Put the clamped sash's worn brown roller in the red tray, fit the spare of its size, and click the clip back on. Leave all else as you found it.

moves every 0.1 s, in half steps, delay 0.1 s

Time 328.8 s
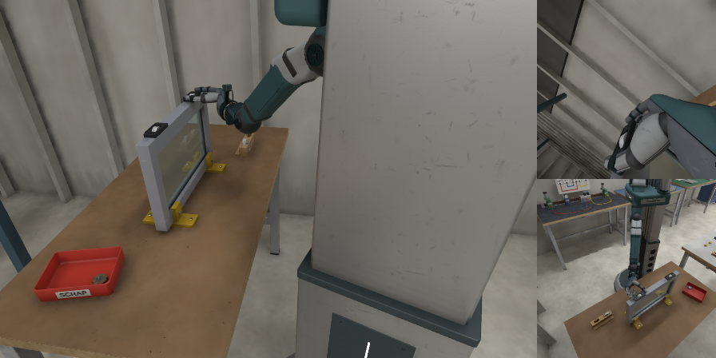C532 R438584514402493521521501598045t517505625i516587625m506543569e527535423

Rt498504500i500497500
Ri500497500
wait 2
Rt498502500i500499500
Rm500500501
Rt498501500m500500502
R500498500i499500500
R500490500m500500502e500488500
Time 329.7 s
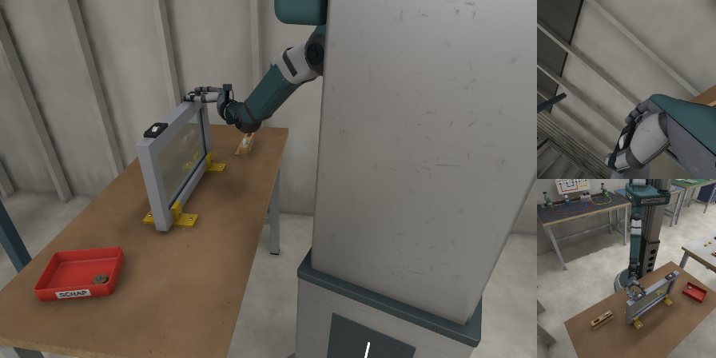C532 R438584515402493521521501598041t517508625i516585625m506543570e528535423

R500480500e500480500
R502480499t499499500i500501500m500500503e500478500
Re500490500
hold
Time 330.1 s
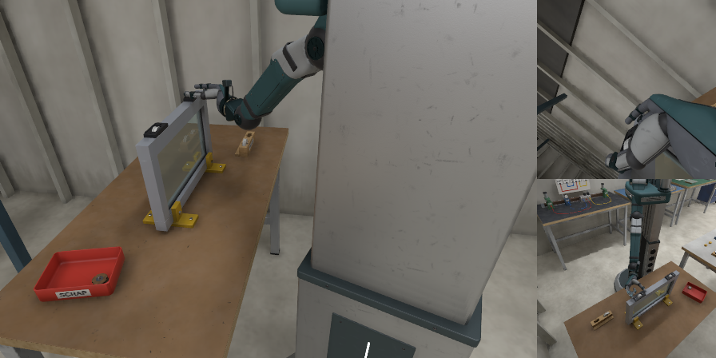C532 R438581515402493521521501598041t515509625i515586625m506543572e528532423

hold
hold
hold
Rt500489500i500510500
Rt500482499i500517499
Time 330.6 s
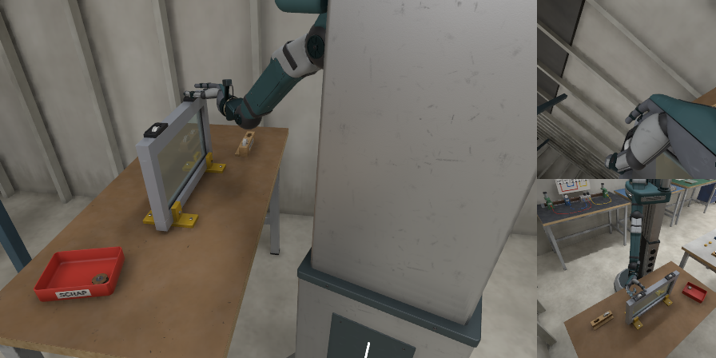C532 R438581515402493521521501598043t515507625i515587625m506543574e528532423

Rt500483498
Rt500490498i500509498
hold
hold
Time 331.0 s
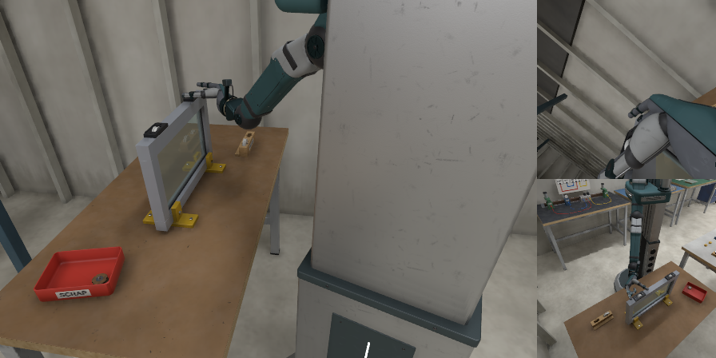C532 R438581515402493521521501598070t515489623i515604624m506543574e528532423

hold
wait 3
B502500499
B510500495
R500500500 B523500489
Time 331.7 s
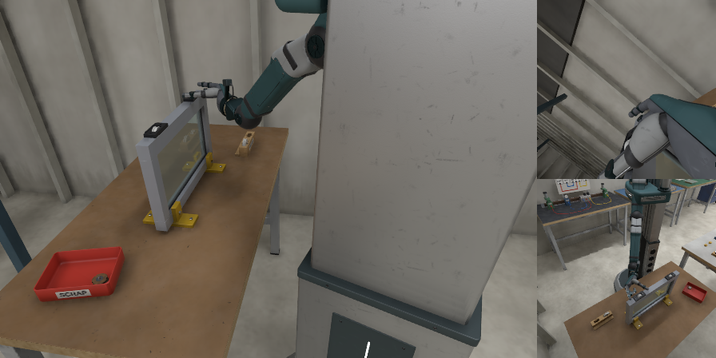C532 R439581515403493521521501598072t515488623i515605623m506543574e528532424

B537499482
B549499476
R504502505 B557499474
B560499473
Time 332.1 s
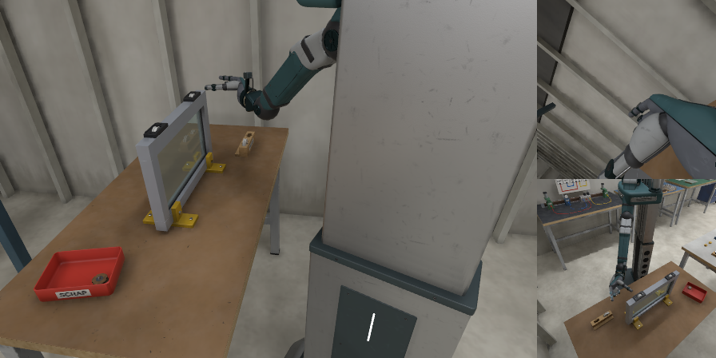C532 R453581533404493526526501597072t515488623i515605623m506543574e538532438

B559498471
B555498473
B547499479
B535499486
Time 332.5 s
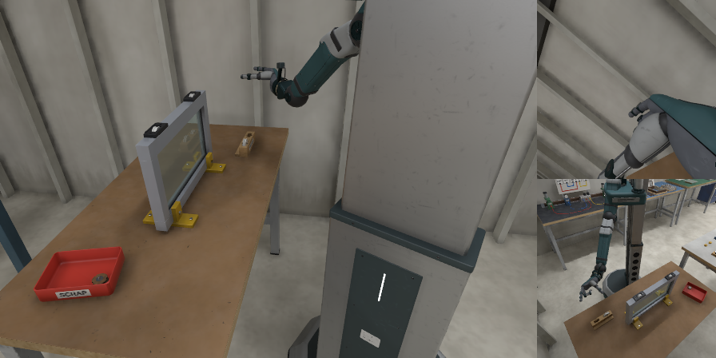C532 R484581566406493535535501594072t515488623i515605623m506543574e556531461

R496496495 B520500491
hold
hold
hold
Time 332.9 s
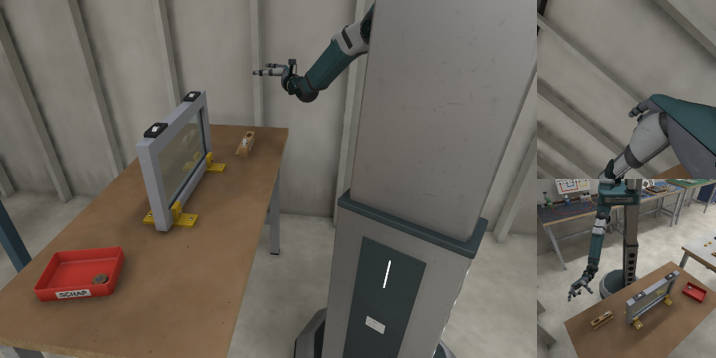C532 R491581573407493537537501593072t515488623i515605623m506543574e565532469

hold
hold
hold
hold
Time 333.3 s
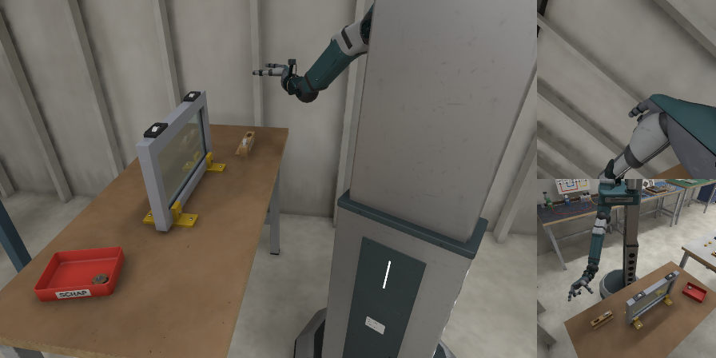C532 R491581573407493537537501593072t515488623i515605623m506543574e564532469

hold
hold
hold
hold
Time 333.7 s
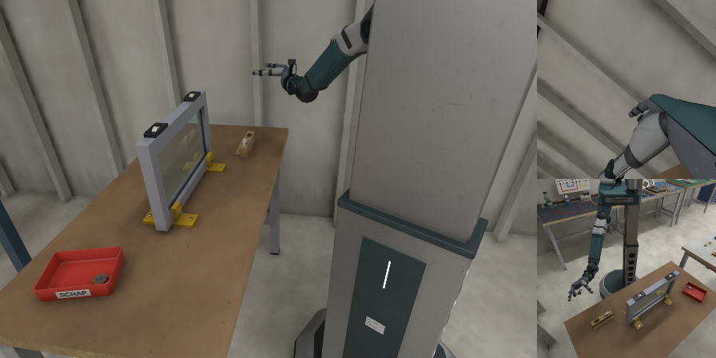C532 R491581573407493537537501593072t515488623i515605623m506543574e564532469

hold
hold
hold
hold
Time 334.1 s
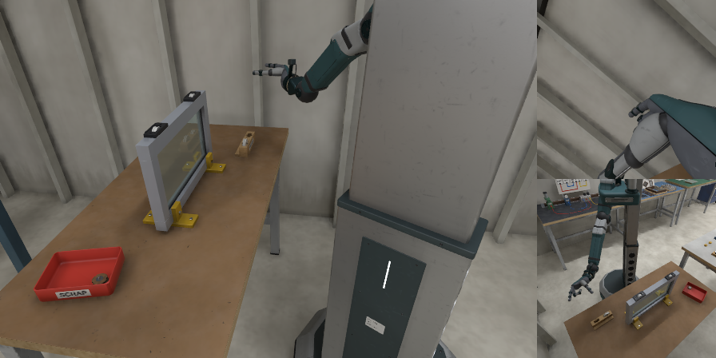C532 R491581573407493537537501593072t515488623i515605623m506543574e564532469

hold
hold
hold
hold
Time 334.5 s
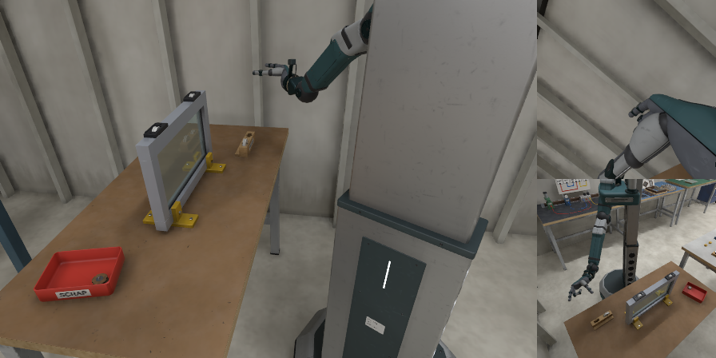C532 R491581573407493537537501593072t515488623i515605623m506543574e564532469

hold
hold
hold
hold
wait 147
done
